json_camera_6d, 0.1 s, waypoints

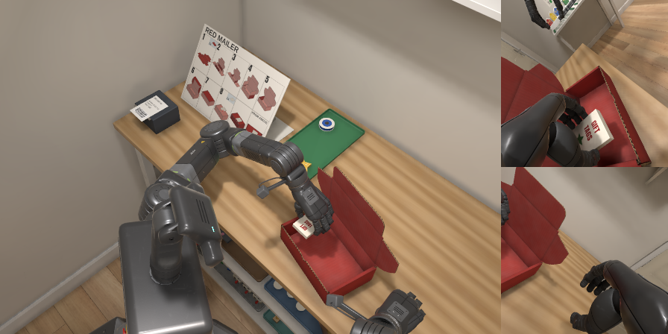R 310 327 1035, 17 48 86, 68 -69 25, 44, tips 15 17 124, 21 77 125, 4 76 125, -12 77 121, -27 79 110. L 166 158 1312, 9 55 83, -65 -59 47, 50, tips 15 -12 124, 21 -77 125, 4 -77 126, -13 -75 121, -27 -73 109. Base. Camera 2045, -1 -63 -78
{"right": {"position": [0.310, 0.327, 1.035], "rotation": [-0.714, -0.541, 0.444, 0.679, -0.690, 0.252], "gripper": 0.044, "thumb": [0.015, 0.017, 0.124], "index": [0.021, 0.077, 0.125], "middle": [0.004, 0.076, 0.125], "ring": [-0.012, 0.077, 0.121], "little": [-0.027, 0.079, 0.110]}, "left": {"position": [0.166, 0.158, 1.312], "rotation": [-0.753, 0.582, -0.307, -0.652, -0.595, 0.471], "gripper": 0.050, "thumb": [0.015, -0.012, 0.124], "index": [0.021, -0.077, 0.125], "middle": [0.004, -0.077, 0.126], "ring": [-0.013, -0.075, 0.121], "little": [-0.027, -0.073, 0.109]}, "base": [0.000, 0.000, 0.000]}

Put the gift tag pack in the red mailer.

{"right": {"position": [0.310, 0.327, 1.035], "rotation": [-0.706, -0.548, 0.449, 0.687, -0.685, 0.244], "gripper": 0.043, "thumb": [0.015, 0.018, 0.124], "index": [0.021, 0.077, 0.125], "middle": [0.004, 0.076, 0.125], "ring": [-0.012, 0.077, 0.121], "little": [-0.027, 0.079, 0.110]}, "left": {"position": [0.187, 0.186, 1.301], "rotation": [-0.763, 0.573, -0.299, -0.640, -0.601, 0.479], "gripper": 0.037, "thumb": [0.016, -0.030, 0.122], "index": [0.021, -0.068, 0.124], "middle": [0.004, -0.069, 0.124], "ring": [-0.012, -0.074, 0.122], "little": [-0.027, -0.073, 0.109]}, "base": [0.000, 0.000, 0.000]}
